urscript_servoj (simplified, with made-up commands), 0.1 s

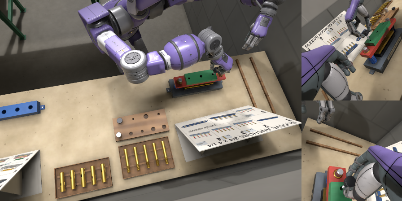R joints 143 4 -89 85 -96 67 -134, 518 171 168, 0 0 -100, 77 64 0, 21, tips 15 28 124, 24 64 125, 6 64 125, -10 43 56. L joints 87 76 -22 86 115 -87 -44, 491 391 172, 12 -17 -98, -56 80 -21, 46, tips 15 -16 124, 23 -78 125, 7 -77 126, -10 -40 66. Torso joints 324. Base. Camera 657 -340 920, -23 21 -95, 56 82 4
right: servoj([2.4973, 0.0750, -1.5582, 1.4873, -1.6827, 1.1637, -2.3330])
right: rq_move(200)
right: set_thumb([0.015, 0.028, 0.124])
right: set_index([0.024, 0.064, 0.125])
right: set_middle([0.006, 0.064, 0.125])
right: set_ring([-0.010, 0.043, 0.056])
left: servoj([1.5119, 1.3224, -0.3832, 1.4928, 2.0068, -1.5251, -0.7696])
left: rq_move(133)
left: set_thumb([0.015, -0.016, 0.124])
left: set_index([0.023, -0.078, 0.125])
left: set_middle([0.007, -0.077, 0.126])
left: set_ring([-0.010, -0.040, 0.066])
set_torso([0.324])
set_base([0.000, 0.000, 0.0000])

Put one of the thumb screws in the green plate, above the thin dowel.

right: servoj([2.4925, 0.0785, -1.5619, 1.4929, -1.6886, 1.1595, -2.3297])
right: rq_move(238)
right: set_thumb([0.016, 0.039, 0.122])
right: set_index([0.023, 0.058, 0.124])
right: set_middle([0.006, 0.059, 0.124])
left: rq_move(132)
left: set_thumb([0.015, -0.017, 0.124])
left: set_index([0.023, -0.077, 0.125])
left: set_middle([0.007, -0.077, 0.125])
set_base([0.000, 0.000, 0.0002])
